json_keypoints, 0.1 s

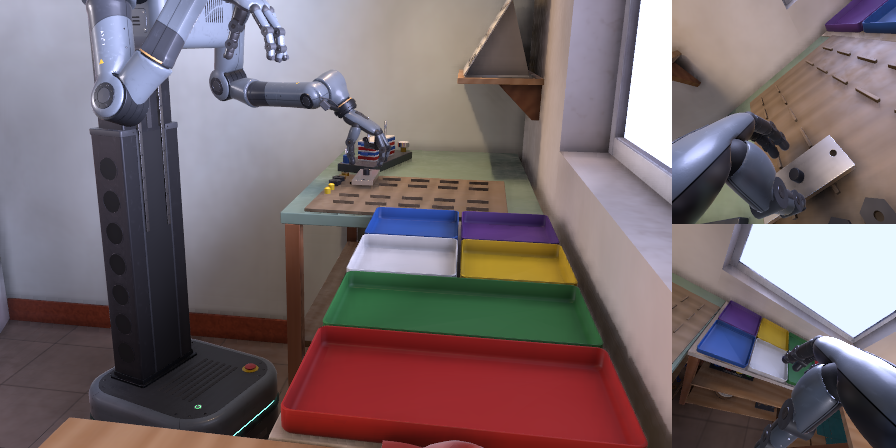R 454 -247 1162, 0 0 -100, 100 0 0, 96, tips 17 -13 122, 29 106 123, 6 107 125, -18 107 121. L 434 285 869, 0 0 -100, -95 -30 0, 58, tips 17 -9 124, 27 -85 125, 6 -84 125, -13 -40 66. Base. Camera 1195 -1297 1198, -46 85 -28, 88 48 0
{"right": {"points": [453.8, -246.8, 1281.5, 395.7, -246.8, 1161.5, 511.7, -246.8, 1161.5], "thumb": [16.8, -12.6, 122.0], "index": [29.1, 106.0, 123.5], "middle": [5.6, 106.9, 124.6], "ring": [-18.0, 106.8, 121.1]}, "left": {"points": [433.9, 285.6, 989.0, 396.3, 273.3, 869.1, 471.0, 297.1, 868.9], "thumb": [16.5, -9.5, 123.9], "index": [27.0, -84.6, 124.6], "middle": [5.6, -84.1, 124.7], "ring": [-13.1, -40.1, 66.4]}, "base": [0.0, 0.0, 0.000]}

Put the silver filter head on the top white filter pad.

{"right": {"points": [453.6, -246.6, 1281.6, 395.5, -246.6, 1161.6, 511.5, -246.7, 1161.6]}, "left": {"points": [433.6, 285.4, 988.9, 394.1, 272.4, 869.0, 472.9, 297.5, 868.8], "thumb": [16.6, -7.1, 123.8], "index": [27.1, -86.9, 124.6], "middle": [5.6, -85.6, 124.7], "ring": [-13.4, -40.0, 66.6]}, "base": [0.0, 0.1, 0.000]}
